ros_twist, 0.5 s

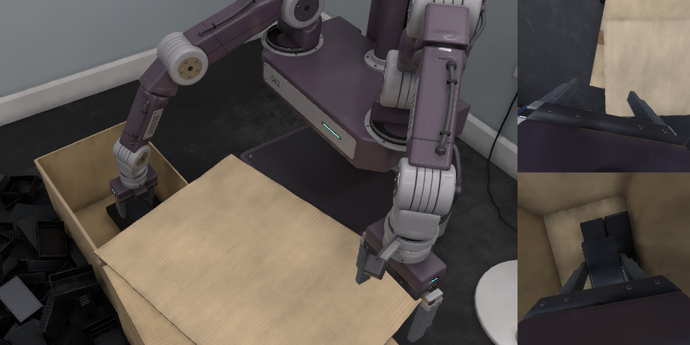R 488 -285 117, 0 -26 -97, -100 -6 1, 69. L 331 461 495, 0 0 -100, 0 -100 0, 110. Camera 764 760 1257, -39 -60 -70, -84 54 0

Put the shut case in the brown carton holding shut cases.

right_twist: {linear: {x: 0.000, y: -0.003, z: -0.025}, angular: {x: 0.00, y: 0.00, z: 0.00}}
right_gripper: {position: 0.059}
left_twist: {linear: {x: 0.000, y: 0.000, z: 0.000}, angular: {x: 0.00, y: 0.00, z: 0.00}}
left_gripper: {position: 0.110}
